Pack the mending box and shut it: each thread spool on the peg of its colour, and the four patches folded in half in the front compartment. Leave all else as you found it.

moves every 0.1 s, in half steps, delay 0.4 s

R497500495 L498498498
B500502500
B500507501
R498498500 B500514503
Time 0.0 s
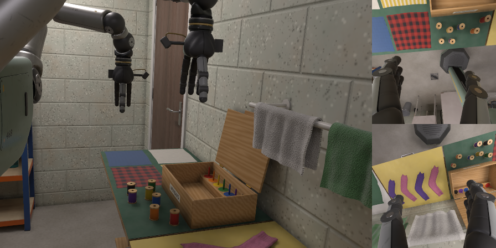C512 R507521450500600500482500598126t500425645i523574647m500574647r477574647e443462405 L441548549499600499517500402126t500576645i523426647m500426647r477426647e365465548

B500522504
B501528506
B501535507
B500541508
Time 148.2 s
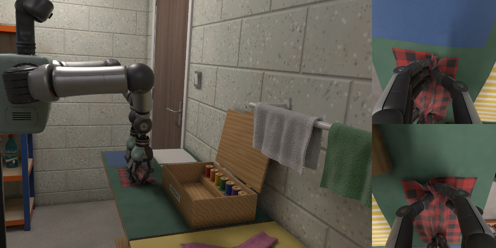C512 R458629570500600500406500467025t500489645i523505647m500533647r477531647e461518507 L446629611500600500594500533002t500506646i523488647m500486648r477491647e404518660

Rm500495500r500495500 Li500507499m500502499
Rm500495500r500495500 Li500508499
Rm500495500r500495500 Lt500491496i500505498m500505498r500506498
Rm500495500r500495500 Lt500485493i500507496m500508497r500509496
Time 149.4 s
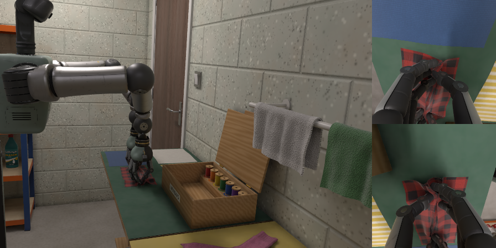C512 R458628570499600499406499467011t500490645i523502648m500519647r477514647e461518507 L446629611500600500594500533000t500505646i523499645m500488647r477499646e404518659

Rr500493499
Rt500503499i500498499m500497499r500497499
Rt500509496i500495497m500495498r500494497
Rt500515493i500492496m500492498r500491496
Rt500517492i500492496m500490497r500490496
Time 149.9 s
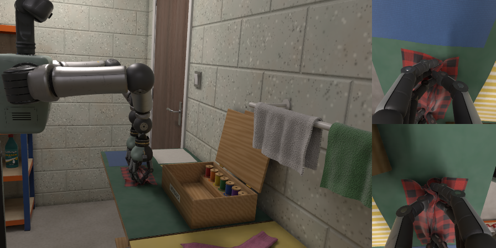C512 R458628570499600500406499466009t500490645i523501647m500517647r477510648e461518507 L446629611500600500594500533000t500505646i523499645m500488647r477500646e404518659

Rt500513493
hold
hold
hold
hold
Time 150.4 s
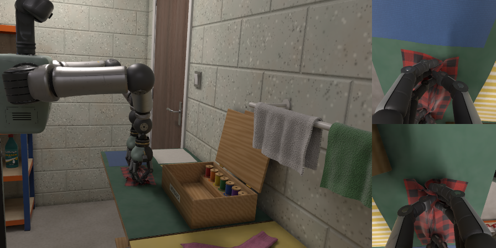C512 R458629570499600500406499466001t500496643i523497645m500515646r477507646e461519507 L446629611500600500594500533000t500505646i523499645m500488647r477501646e404518659

R500496500 L496498501
R500492500 L494492499
R502484500500502498500 L494482499
R500476500 L494474497
R500468500 L494466497
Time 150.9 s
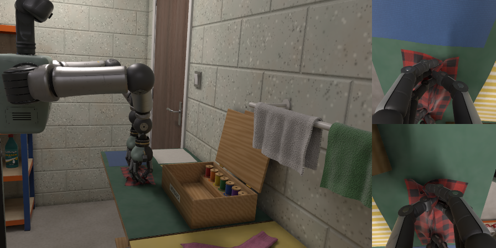C512 R458629570499600500406499466000t500497642i523493643m500515646r477506646e461518507 L446629611500600500594500533000t500505646i523499645m500488647r477501646e404518659

R502462500500500498500 L495460495r500506497
R500460500 L496458497
R498460500 L498460500
R498458500 L498460498
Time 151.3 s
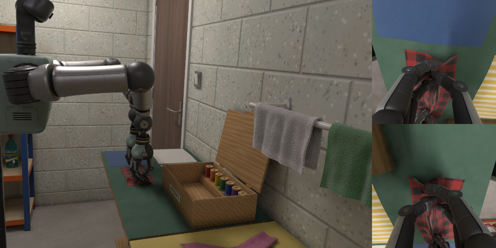C512 R458625571500600500406500467000t500498642i523492643m500515646r477504645e461516506 L445625610500600500594500533000t500504645i523502644m500487647r477502646e403515660

R498458500 L498458498
R498458500 L496460499
R498460498 L496460499
R498460498 L498460500
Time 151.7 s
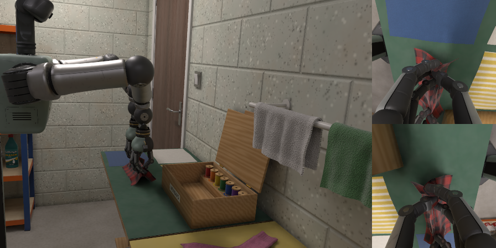C512 R459616571501600500406501467000t500498642i523492643m500515646r477504645e460511505 L445617610500600500594500533000t500504645i523502644m500486647r477502645e402510661

R498460498 L498460500e495474495
R498466498 L498464500
R498472498e494480497 L498470500
R498478498 L498478500
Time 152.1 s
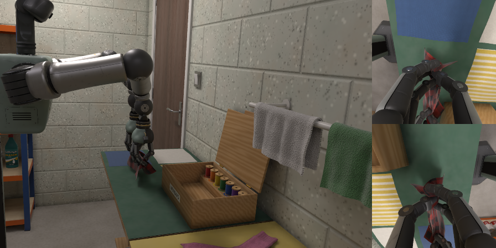C512 R459608571500600500406501467000t500498642i523492643m500515646r477504645e459506503 L445608610500600500594500533000t500504645i523503644m500486647r477503645e400506661

R498484500 L498486500
L498492500
hold
R498498498
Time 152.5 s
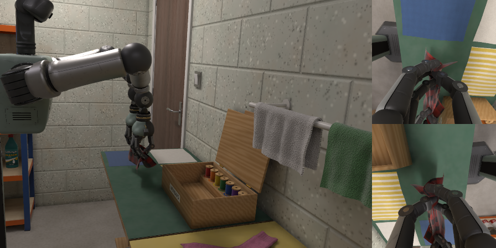C512 R459601571500600500406501467000t500498642i523492643m500515646r477504645e458501502 L445601610500600500594500533000t500504645i523503644m500486647r477503645e398501661

L498500500
hold
hold
hold
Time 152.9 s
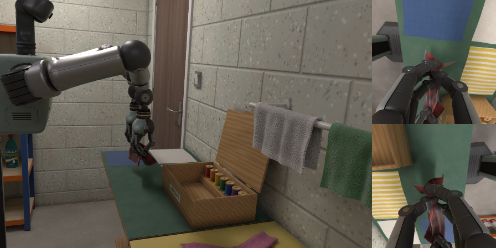C512 R459600571500600500406500467000t500498642i523492643m500515646r477504645e458501502 L445600610500600500594500533000t500504645i523503644m500486647r477503645e398501661

R496500497500500502500 L496498499500502502500
R492500497499500506500 L492498497499502506500
R490498496498500510500 L489500496496500510500e505498495
R487498494498500514500 L487500496494500511500e503492492
R483500493497500518500 L485500493491500515500e504490490
R481502493497498520500e499500506 L481500493491500519500e506498491
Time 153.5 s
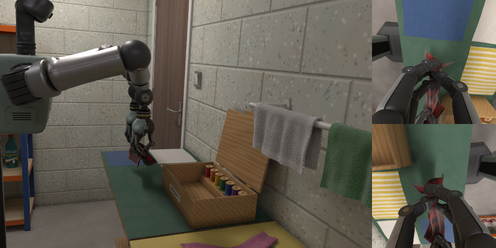C512 R458600571499600500406499467000t500498642i523492643m500515646r477504645e458501502 L444600610499600499595501532000t500504645i523503644m500486647r477503645e398501661

R481502493496498522500e496490511 L481500493491500519500e507506493
R481500493496500522500e498498512 L481502495491500519500
R479500490494500521500 L479502494488502520500
R481502491496498522500 L479502492488502520500t500483491
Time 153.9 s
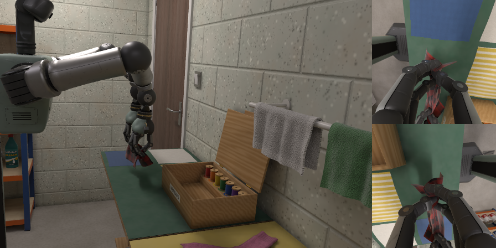C512 R455600570488599498406488467000t500498642i523492643m500515647r477503645e458502502 L442600609489599494594513532000t500504645i523503644m500486647r477503645e399499659

R481502493496498524500 L481500493491500519500
R481500491494500521500 L481500493491500519500
R483500493495500517500 L483500493491500517500e512506488
R485500495497500516500 L485500493491500515500e513498482
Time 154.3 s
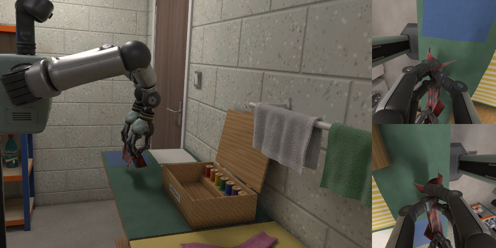C512 R451600568472596494410472467000t500498642i523492643m500515647r477503645e458503504 L437600607474596487591529530000t500504645i523503644m500486648r477503645e400502659

R487500494498498512500 L489500496494500511500e511494484
R491500494499500508500 L490500496e508498487
R494500497499500504500 L494500497500500502500e506498491
hold
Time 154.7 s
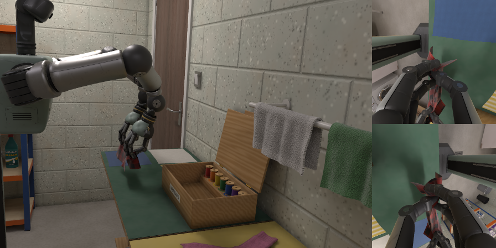C512 R447600567458590492415458468000t500498642i523492643m500515647r477503645e459505506 L434601606462590481586542527000t500503645i523503644m500485648r477503645e402503657

hold
L498498502500500500500
hold
hold
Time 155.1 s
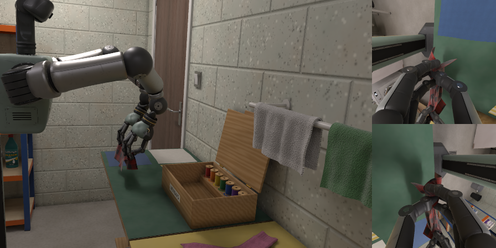C512 R446601567453588491418453468000t500498642i523492643m500515647r477503645e459506506 L432601605458588479585546526000t500503645i523503644m500485648r477503645e403502655

hold
hold
hold
hold
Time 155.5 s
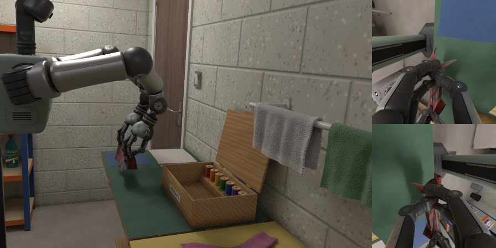C512 R446601567453588491418453467000t500498642i523492643m500515647r477503645e459506506 L432601606458588479585547526000t500503645i523503644m500485648r477503645e403502655

hold
B500499500
B502494500
B504484500
B507473500
B510463499
B512454499
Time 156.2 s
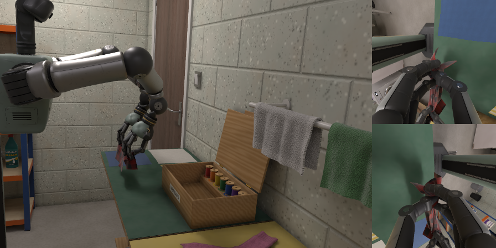C512 R446601566453588491418453468000t500498642i523492643m500515647r477503645e459506506 L432601605458588479585547526000t500503645i523503643m500485648r477503645e403502655

B514447499
B515441499
B516437499
B516437499
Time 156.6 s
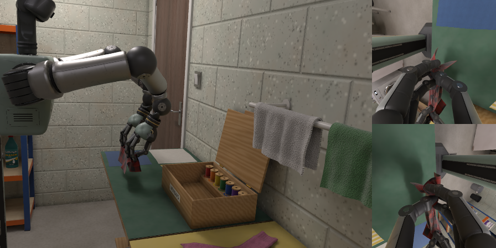C512 R453601556454588490418453468000t500498642i523492643m500515647r477503645e468506492 L440601595458588479585546526000t500503645i523503643m500485648r477503645e413502641

B517436499
B516439499
B516440499
B514446499
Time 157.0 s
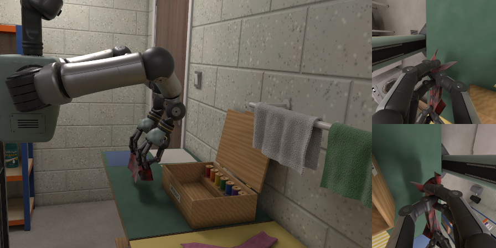C512 R468601533453588491418453468000t500498642i523492643m500515647r477503645e483506469 L455601572458588479585547526000t500503645i523503643m500485648r477503645e428502619

B512454499
B510462499
B507472500
B504482500
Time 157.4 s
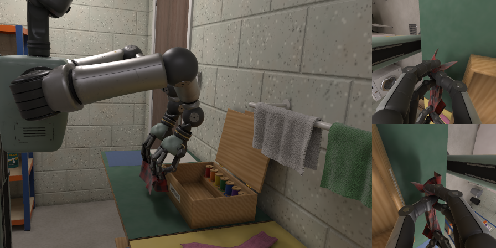C512 R484601510453588491418453468000t500498642i523492643m500515647r477503645e498506447 L471601549458588479585547526000t500503645i523503643m500485648r477503645e443502597

hold
hold
hold
hold
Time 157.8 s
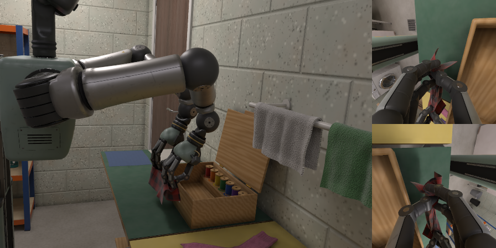C512 R493601496453588491418453468000t500498642i523492643m500515647r477503645e505506436 L479601535457588480585547525000t500503645i523503643m500485648r477503645e450502586

hold
hold
hold
hold
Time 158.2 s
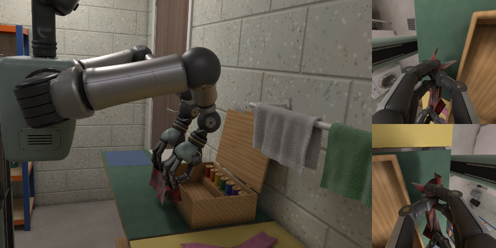C512 R492601497453588491418453468000t500498642i523492643m500515647r477503645e505506436 L479601536458588479585546525000t500503645i523503643m500485648r477503645e451502585

hold
R498498500
R502500500 L502500500
R506500503 L506500503
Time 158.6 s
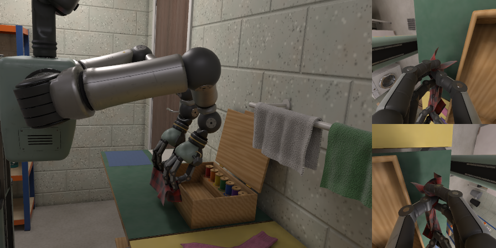C512 R493601496453588491418453468000t500498642i523492643m500515647r477503645e505506436 L480601535458588480585547525000t500503645i523503643m500485648r477503645e451502585

R508500503 L507500505
R507500505 L507500505498500500500
R505500505 L505502505
R507500505502500500500 L505502505
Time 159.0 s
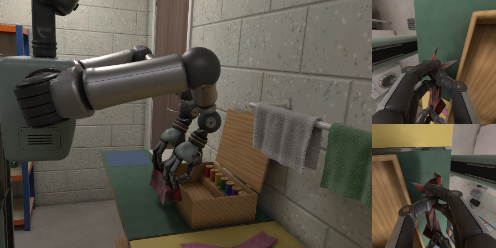C512 R493601496453588491418453468000t500498642i523492643m500515647r477503645e505506437 L480601535458588479585547525000t500503645i523503643m500485648r477503645e451502585

R508500503 L507502505
R508500503 L507500505
R508500503 L507500505500500502500
R507500505500500502500 L507502505
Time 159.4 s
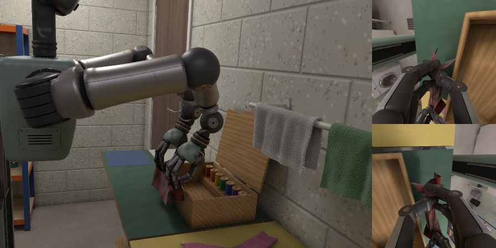C512 R495601498453588491418453468000t500498642i523492643m500515647r477503645e505506438 L482602537458588479585547525000t500503645i523503643m500485648r477503645e452502584

R507500505 L507502505498500500500
R507498505 L507502505
R507498505 L507502505
R507500505 L507500505
